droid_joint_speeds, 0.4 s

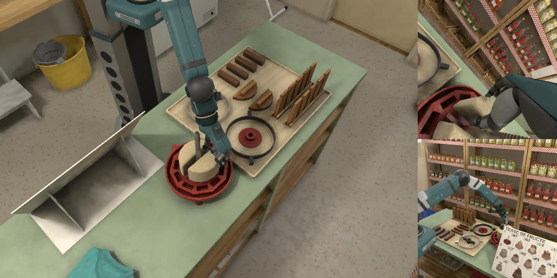R joints 39 55 79 12 -24, 591 -424 132, -16 -18 -97, 94 -33 -10, 29, tips 15 16 124, 15 76 126, 7 45 63. Torso joints 697. Base. Camera 825 -882 992, -27 49 -83, 88 48 0

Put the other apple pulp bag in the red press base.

[0.01, 0.04, 0.01, -0.05, -0.02, 0.85, 0.000, 0.000, 0.000, 0.000, 0.000, 0.000, 0.000, 0.000, 0.000, 0.000, 0.000, 0.000, 0.000]
